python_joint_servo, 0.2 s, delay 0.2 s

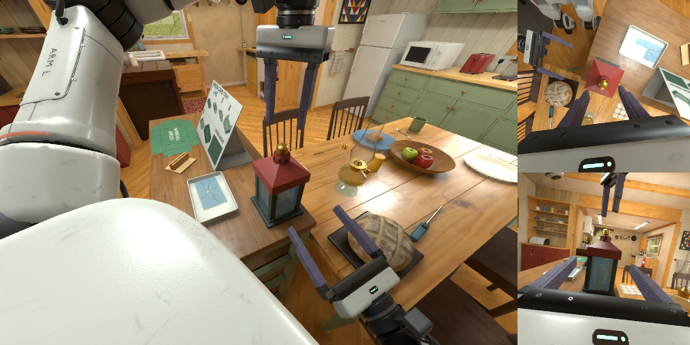R joints 23 30 -63 111 -13 9 -133, 391 123 142, 33 93 17, 94 -33 0, 128. L joints -42 134 64 88 122 -102 -131, 447 287 329, 0 0 -100, -19 98 0, 70. Torso joints 404. Base. Head 45 41. Camera 130 59 501, 53 53 -66, 70 -71 0
right.servo_j([0.396, 0.528, -1.096, 1.936, -0.221, 0.157, -2.315])
right.gripper.move(0.128)
left.servo_j([-0.727, 2.333, 1.123, 1.539, 2.123, -1.787, -2.288])
left.gripper.move(0.070)
torso.move(0.404)
base.move(0.000, 0.000, 0.000)
head.move(0.780, 0.722)

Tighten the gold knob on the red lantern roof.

right.servo_j([0.394, 0.547, -1.090, 1.955, -0.218, 0.159, -2.309])
left.servo_j([-0.724, 2.339, 1.124, 1.529, 2.125, -1.793, -2.292])
head.move(0.779, 0.721)
